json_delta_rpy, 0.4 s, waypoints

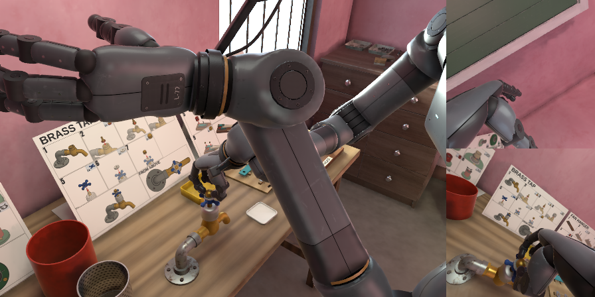R 550 -80 172, 1 2 -100, 78 -62 -1, 6, tips 15 30 107, 25 59 109, 6 45 63, -13 42 57. L 621 246 624, 93 -33 17, -33 -94 -2, 96, tips 17 13 122, 29 -106 123, 6 -107 125, -18 -107 121. Base. Camera 408 544 721, 14 -82 -55, -98 -18 0

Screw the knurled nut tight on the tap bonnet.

{"right": {"position": {"x": 1.0, "y": -0.3, "z": -0.8}, "rotation": {"roll": -1.1, "pitch": 0.0, "yaw": 46.2}, "grip": 0.16, "thumb": {"thumb_x": 0.6, "thumb_y": -6.7, "thumb_z": -0.1}, "index": {"index_x": 1.1, "index_y": 7.5, "index_z": -0.1}, "middle": {"middle_x": 0.0, "middle_y": -0.5, "middle_z": 4.0}, "ring": {"ring_x": 0.0, "ring_y": -1.0, "ring_z": 3.0}}, "left": {"position": {"x": 0.0, "y": -1.0, "z": 0.2}, "rotation": {"roll": 0.0, "pitch": 0.0, "yaw": -0.1}}}
